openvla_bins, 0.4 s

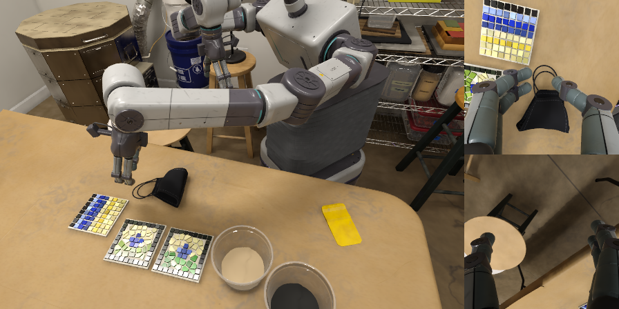R -51 -234 884, 5 71 70, 48 60 -64, 126, tips 0 -75 146, 12 74 147, -12 74 147. L -252 43 673, -21 71 67, 8 -67 74, 26, tips 0 22 146, 12 -21 147, -12 -21 147. Camera 1310, -5 -72 -70

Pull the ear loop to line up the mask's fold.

128 128 128 128 128 128 255 128 128 128 128 128 128 128 128 128 155 100 112 128 134 123 54 128 128 128 128 128 128 128 128 128
